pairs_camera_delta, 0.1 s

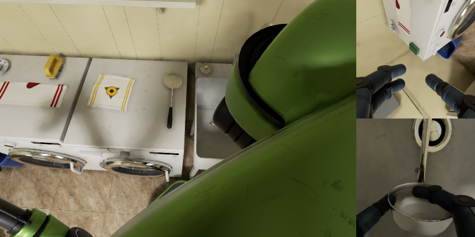R 444 127 1108, 5 31 95, 31 -91 29, 46, tips 0 -36 144, 12 4 140, -12 50 146. L -656 136 567, -64 -28 71, -3 94 34, 27, tips 0 23 146, 12 -22 147, -12 -22 147. Camera 1158, 0 -44 -90

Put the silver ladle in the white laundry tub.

R: position x=+0 y=+12 z=+24 rotation rx=-0.1 ry=-0.1 rz=+0.0 grip=-15 thumb thumb_x=+0 thumb_y=+22 thumb_z=-5 index index_x=+0 index_y=-1 index_z=+0 middle middle_x=+0 middle_y=-37 middle_z=-6 | L: position x=+0 y=+12 z=+24 grip=+1 thumb thumb_x=+0 thumb_y=+0 thumb_z=+0 index index_x=+0 index_y=+0 index_z=+0 middle middle_x=+0 middle_y=+0 middle_z=+0
